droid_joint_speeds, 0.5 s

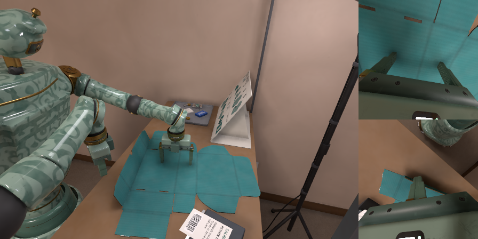R joints 101 33 -81 126 133 -120 94, 402 -103 120, 1 0 -100, -64 77 -1, 0. L joints 78 13 -58 70 102 -129 2, 609 100 15, 0 0 -100, 100 1 0, 108. Torso joints 204. Base. Camera 694 -551 565, -10 88 -47, 99 12 0

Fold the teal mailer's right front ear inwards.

[-0.36, 0.05, -0.02, -0.07, -0.40, 0.05, -0.22, 1.00, 0.00, 0.00, 0.00, 0.00, 0.00, 0.00, 0.00, 0.01, 0.001, 0.000, 0.000, 0.000]
